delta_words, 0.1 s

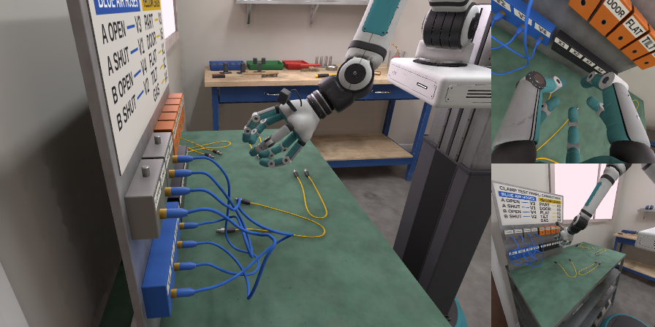R 29 288 656, -79 62 -1, 17 24 96, 50, tips 0 -32 146, 32 -10 147, 19 26 146, -20 27 146, -31 -10 146. Base. Camera 520, 0 45 90, 100 -1 0

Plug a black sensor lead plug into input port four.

R right 12 down 41 away 32 cw 2 tipright 3 open 1t500500500i500500500m500500500r500500500l500500500 B500500500
